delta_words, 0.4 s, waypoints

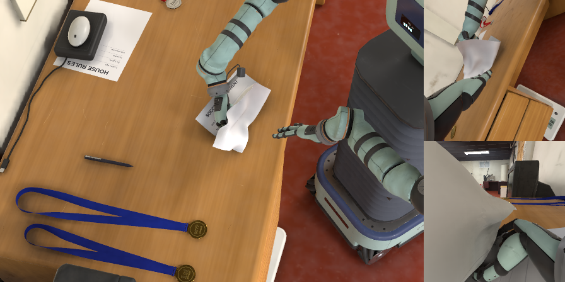R -12 1490 875, 62 70 -34, -47 -1 -88, 48, tips 14 -4 103, 13 78 106, 5 36 62. L 159 1457 791, -6 98 -16, 87 -3 -50, 24, tips 47 -87 63, 23 -121 81, 4 -127 89. Camera 2253, -5 87 49, 100 6 0

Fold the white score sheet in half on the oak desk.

R down 1 tipaway 0 open 3t499496501i499499501m500500500 L right 0 close 1t500500499i500500500m500498497
